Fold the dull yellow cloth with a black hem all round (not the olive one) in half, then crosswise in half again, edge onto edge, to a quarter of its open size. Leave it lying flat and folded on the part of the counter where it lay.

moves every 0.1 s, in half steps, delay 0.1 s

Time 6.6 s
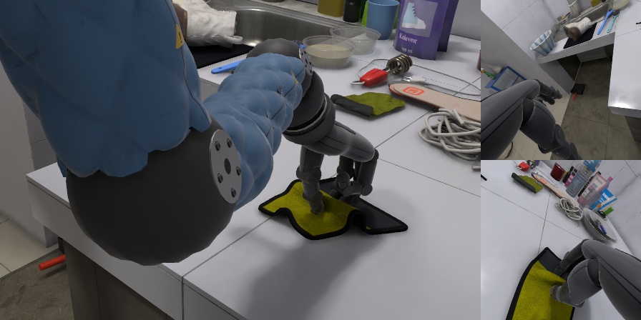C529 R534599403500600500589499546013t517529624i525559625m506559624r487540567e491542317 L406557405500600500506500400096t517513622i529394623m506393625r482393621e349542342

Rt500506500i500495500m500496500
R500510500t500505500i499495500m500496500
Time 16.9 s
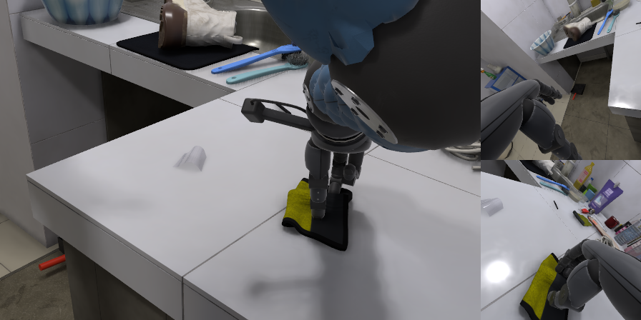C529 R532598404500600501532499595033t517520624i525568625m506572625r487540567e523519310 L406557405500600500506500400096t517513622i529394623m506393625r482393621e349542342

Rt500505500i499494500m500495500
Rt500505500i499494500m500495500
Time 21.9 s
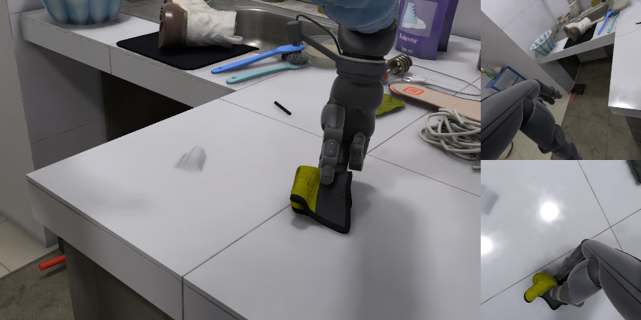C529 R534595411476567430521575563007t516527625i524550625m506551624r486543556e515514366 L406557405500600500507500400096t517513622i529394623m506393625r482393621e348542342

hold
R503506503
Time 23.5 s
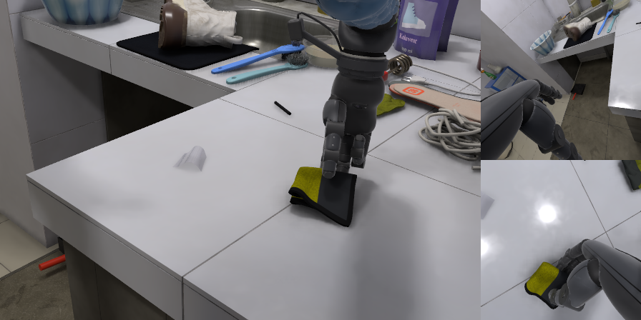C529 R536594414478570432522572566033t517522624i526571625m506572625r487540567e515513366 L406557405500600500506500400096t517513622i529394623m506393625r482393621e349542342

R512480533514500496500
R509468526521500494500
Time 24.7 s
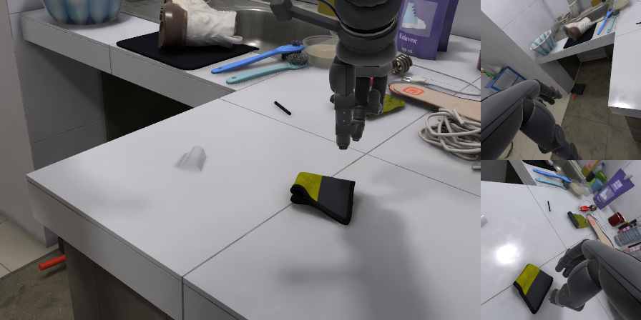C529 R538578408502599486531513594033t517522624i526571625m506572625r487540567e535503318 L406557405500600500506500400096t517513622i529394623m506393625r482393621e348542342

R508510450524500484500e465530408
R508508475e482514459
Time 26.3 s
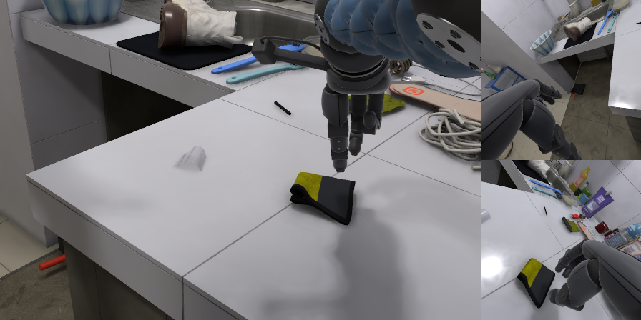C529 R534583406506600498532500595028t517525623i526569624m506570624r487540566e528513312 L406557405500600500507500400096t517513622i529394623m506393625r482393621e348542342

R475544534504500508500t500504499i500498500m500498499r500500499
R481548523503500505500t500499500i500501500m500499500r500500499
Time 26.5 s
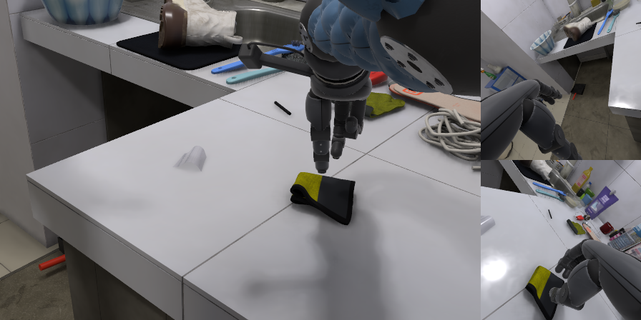C529 R530587411502600499532500595027t517525623i526569624m506569625r487540567e526516315 L406557405500600500506500400096t517513622i529394623m506393625r482393621e348542342

R490546512t500503500i500499500m500498500
R498542506t500500501r500500501
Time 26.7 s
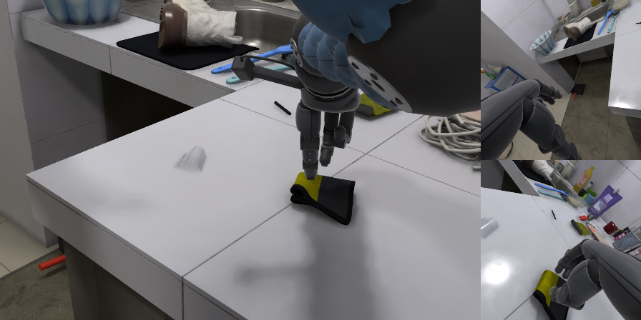C529 R528592412501600500532500595025t517526623i526569624m506568624r487540566e524520317 L406557405500600500506500400096t517513622i529394623m506393625r482393621e348542342

R502534501t500502500
R502524501t501506499i500497500m500497499r500500498
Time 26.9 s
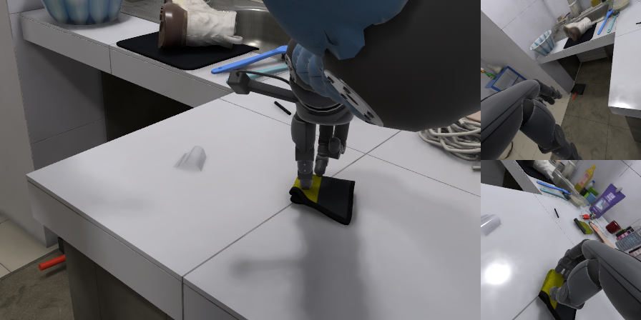C529 R528596413501600500532500595023t517527624i525568624m506567624r487540567e522521318 L406557405500600500507500400096t517513622i529394623m506393625r482393621e348542342

R502516501t501509498i500495499m500496499r500500497
R501512498499500502500t501507498r500500497
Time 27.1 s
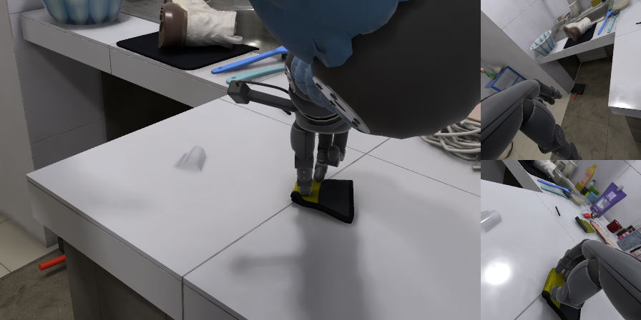C529 R528597413501600501532499595019t517530623i525566624m506565624r487540565e522522318 L406557405500600500507500400096t517513622i529394623m506393625r482393621e348542342

R501512498t500503499i500498500r500500497
Rt500500501r500500497
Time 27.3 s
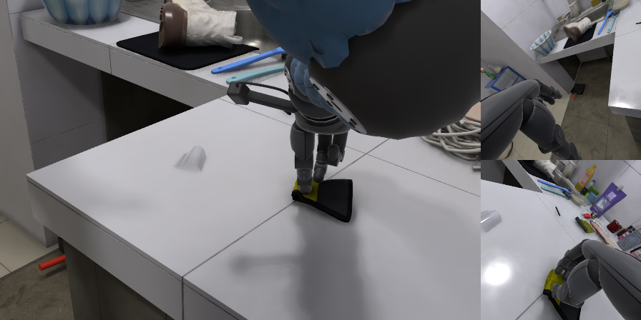C529 R528597413500600500532499595014t517533622i525564624m506563623r487540564e522521318 L406557405500600500506500400096t517513622i529394623m506393625r482393621e348542342

R501504498t500499501i500501501m500501501
R503476497t499489503i501510503m500511503r500500501
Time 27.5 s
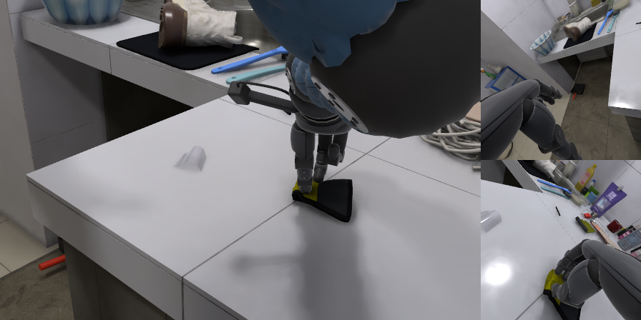C529 R528597413500600501531499595015t517532623i525564624m506563623r487540562e522521318 L406557405500600500506500400096t517513622i529394623m506393625r482393621e348542342

R508446494t499470503i503527503m500525504r500500503
R518424484t500462499i504537498m500538500r500500505
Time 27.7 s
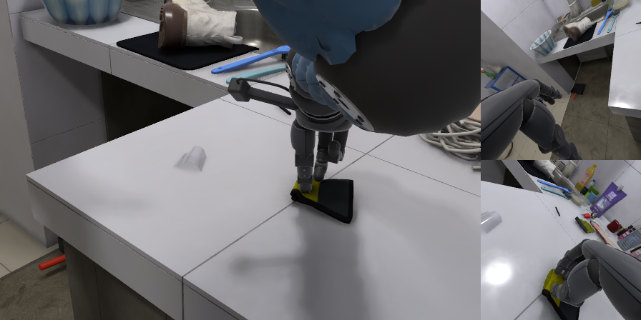C529 R528595413500600500532500595021t517529624i525567626m506566625r487540562e523520317 L406557405500600500506500400096t517513622i529394623m506393625r482393621e349542342

R527418473t501468496i503528496m500528499
R535422464i502515496m500519497
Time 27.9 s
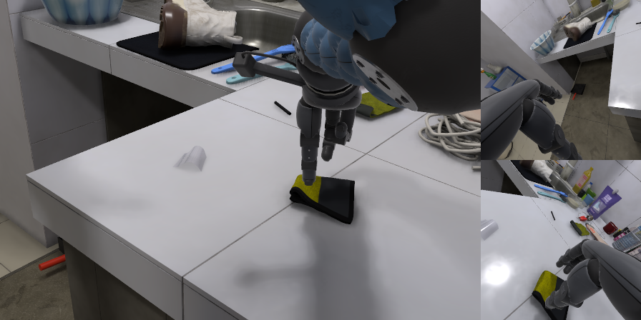C529 R531584410500600500532500595079t517500625i528597626m506595627r487540565e529511312 L406557405500600500506500400096t517513622i529394623m506393625r482393621e349542342

R538426461499500502500
R539430460t500497499
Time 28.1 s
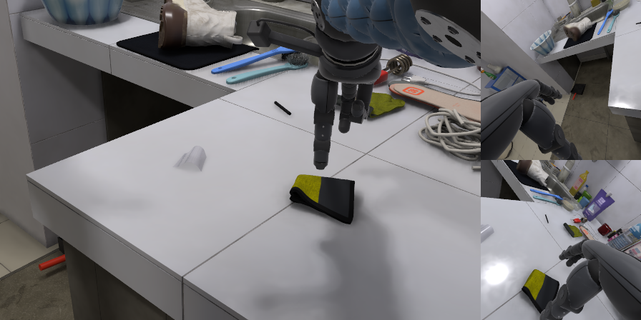C529 R535575405500600500532500595096t517489622i529605624m506605625r487540566e533504307 L406557405500600500506500400096t517513622i529394623m506393625r482393621e348542342

R536438463m500501500
R524464478
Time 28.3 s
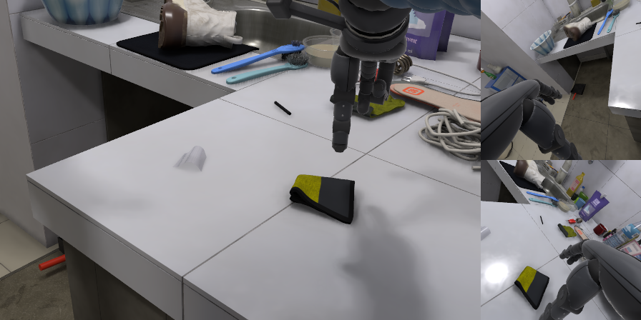C529 R538567401500600500532500595096t517487622i529606623m506607624r487540566e534498302 L406557405500600500506500400096t517513622i529394623m506393625r482393621e348542342

R509492495
hold
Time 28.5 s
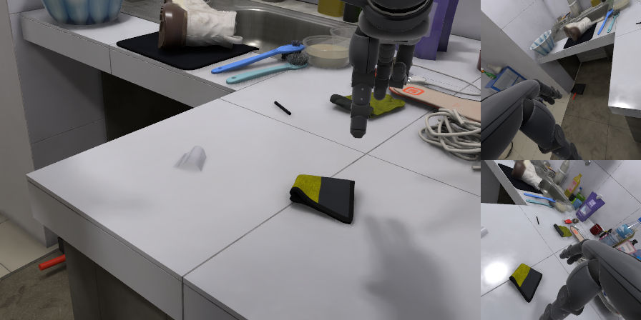C529 R540563399500600500532500595096t517487622i529606623m506607625r487540566e534497301 L406557405500600500507500400096t517513622i529394623m506393625r482393621e348542342

hold
hold
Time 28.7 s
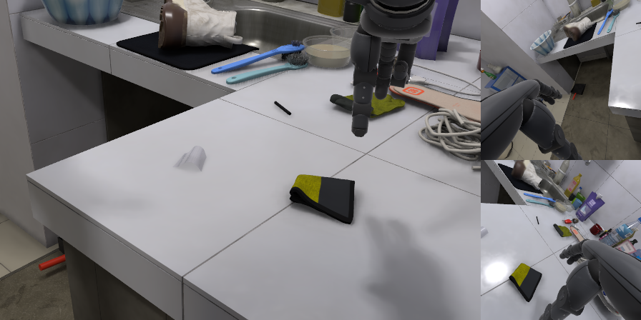C529 R540563399500600500532500595096t517487622i529606623m506607625r487540566e534497301 L406557405500600500507500400096t517513622i529394623m506393625r482393621e348542342

hold
hold
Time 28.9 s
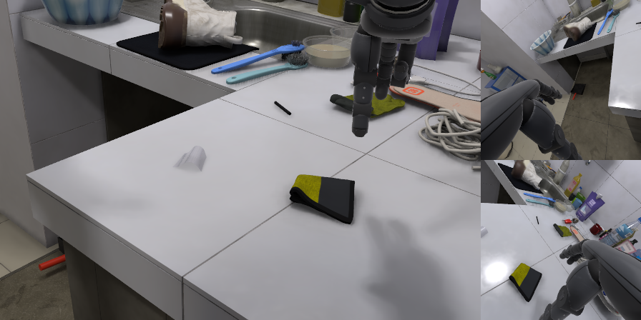C529 R540563399500600500532500595096t517487622i529606623m506607625r487540566e534497301 L406557405500600500506500400096t517513622i529394623m506393625r482393621e348542342

hold
hold
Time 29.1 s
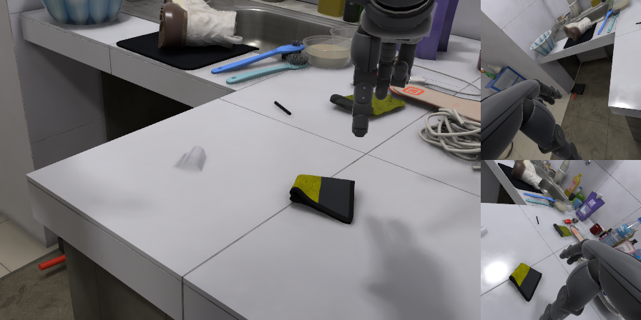C529 R540563399500600500532500595096t517487622i529606623m506607625r487540566e534497301 L406557405500600500506500400096t517513622i529394623m506393625r482393621e348542342

hold
hold
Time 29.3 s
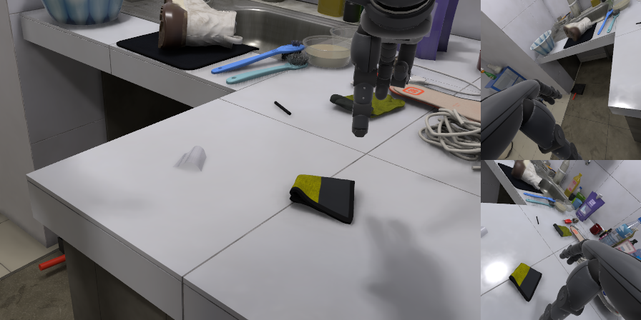C529 R540563399500600500532500595096t517487622i529606623m506607625r487540566e534497301 L406557405500600500506500400096t517513622i529394623m506393625r482393621e348542342

hold
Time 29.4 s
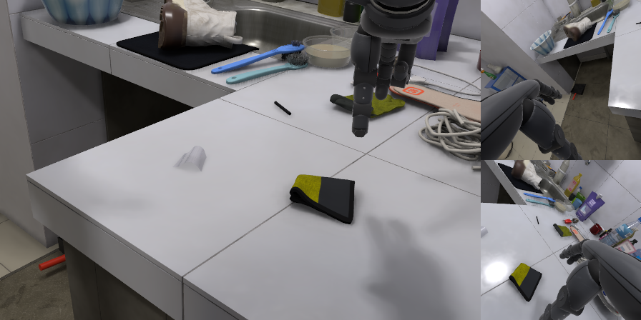C529 R540563399500600500532500595096t517487622i529606623m506607625r487540566e534497301 L406557405500600500506500400096t517513622i529394623m506393625r482393621e348542342

hold
hold
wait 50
done
